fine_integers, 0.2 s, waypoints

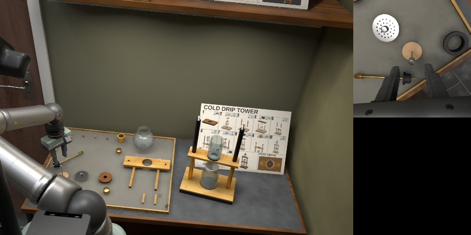R 478 234 909, 0 -1 -100, -82 57 -1, 37. Base. Camera -553 -210 1910, 81 -2 -59, 4 -100 8
47839,23370,90907,14516,-27829,154,3664,0,0,0

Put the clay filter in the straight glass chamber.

47848,23314,90524,14542,-27863,127,3664,3,11,0
